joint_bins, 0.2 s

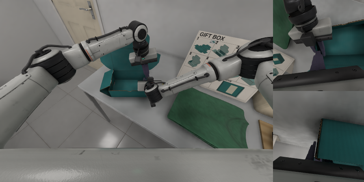R joints 90 18 -125 109 20 -75 119, 563 -70 36, 83 0 -56, -1 100 0, 22. L joints 81 4 -78 65 82 -83 59, 538 -66 93, 5 -25 -97, 2 97 -25, 0. Torso joints 332. Base. Head 0 54. Camera 140 1 491, 59 0 -81, 0 -100 0

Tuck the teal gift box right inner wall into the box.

128 128 128 129 128 127 128 44 132 129 131 131 130 124 130 0 128 128 128 128 128 128
